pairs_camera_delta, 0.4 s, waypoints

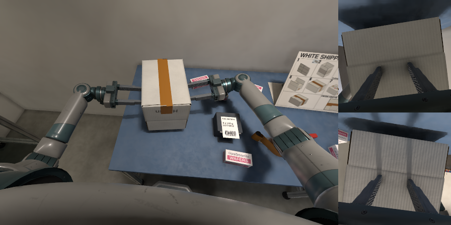R 90 -100 744, -98 16 10, 8 84 -53, 70. L -134 -83 735, 98 2 19, -8 -85 52, 70. Base. Head 8 58. Camera 1516, 0 -53 -85

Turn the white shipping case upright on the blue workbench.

R: position x=-5 y=-12 z=-20 rotation rx=-5.4 ry=+0.5 rz=-0.3 grip=+1 | L: position x=+6 y=-13 z=-21 rotation rx=-5.9 ry=+0.5 rz=-0.3
